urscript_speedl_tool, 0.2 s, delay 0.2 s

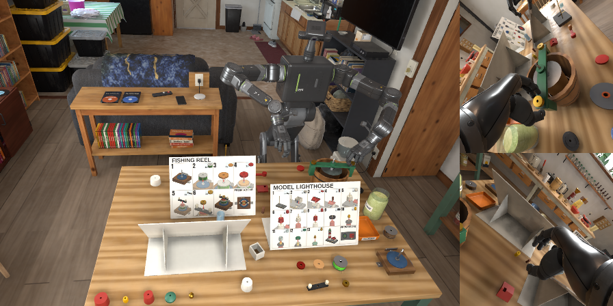R 313 878 1247, 3 99 -14, 24 -14 -96, 41, tips 15 19 124, 24 75 125, 6 75 125, -10 40 66, -21 40 59. L 706 953 1294, 0 100 0, 91 0 42, 35, tips 14 -23 124, 24 -73 125, 6 -72 125, -10 -40 62, -22 -40 55. Base. Camera 1161, 3 58 81, 100 -6 0

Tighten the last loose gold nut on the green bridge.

speedl(in_tool([0.000, 0.000, 0.000, 0.00, 0.00, 0.00]), a=5) # right
rq_move(145) # right
set_thumb([0.000, 0.000, 0.000]) # right
set_index([0.000, 0.000, 0.000]) # right
set_middle([0.000, 0.000, 0.000]) # right
set_ring([0.000, 0.000, 0.000]) # right
set_little([0.000, 0.000, 0.000]) # right
speedl(in_tool([0.004, 0.000, 0.000, 0.01, -0.02, -1.19]), a=5) # left
rq_move(166) # left
set_thumb([0.000, 0.000, 0.000]) # left
set_index([0.000, 0.000, 0.000]) # left
set_middle([0.000, 0.000, 0.000]) # left
set_ring([0.000, 0.000, 0.007]) # left
set_little([-0.002, -0.001, 0.007]) # left
set_base([0.000, 0.000, 0.00])
